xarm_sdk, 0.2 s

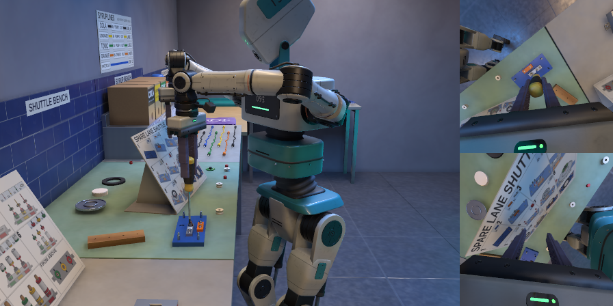R 380 -170 250, 0 1 -100, -97 26 0, 54. L 494 134 204, 0 0 -100, 87 49 0, 29. Base. Camera 1031 1238 565, -51 -83 -24, -85 52 -1
right.set_servo_cartesian([379.6, -169.6, 249.8, -180.0, 0.4, -105.1])
right.set_gripper_position(361)
left.set_servo_cartesian([494.2, 134.3, 203.6, -179.9, 0.1, 119.4])
left.set_gripper_position(190)
base.move(0.0, 0.0, 0.0)

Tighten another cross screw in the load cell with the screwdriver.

right.set_servo_cartesian([380.1, -169.7, 249.4, -180.0, 0.4, -105.1])
left.set_servo_cartesian([497.1, 135.6, 204.6, -179.9, 0.1, 141.9])
left.set_gripper_position(0)
